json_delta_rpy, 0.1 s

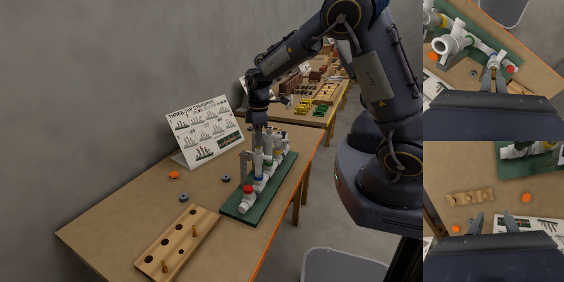R 522 -361 242, -1 0 -100, 23 97 0, 44. L 444 72 250, 0 0 -100, -34 94 0, 9. Base. Camera 281 785 628, 39 -80 -45, -91 -40 -9

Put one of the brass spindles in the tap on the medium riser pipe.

{"left": {"position": {"x": -0.4, "y": -0.1, "z": -2.1}, "grip": 0.00}}
